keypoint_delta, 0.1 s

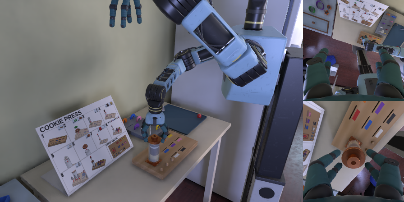R 28 584 893, 0 100 0, 100 0 -6, 59, tips 19 -37 131, 19 38 131, -19 37 131, -19 -37 131. L -78 76 792, 0 100 0, 32 0 95, 112, tips 19 66 131, 19 -66 131, -19 -66 131, -19 66 131. Base. Camera 745, 1 41 91, 100 -2 0

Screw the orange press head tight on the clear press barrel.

R500500500506500499495500500t500505500i500495500m500495500r500505500 L500500500 B500500500
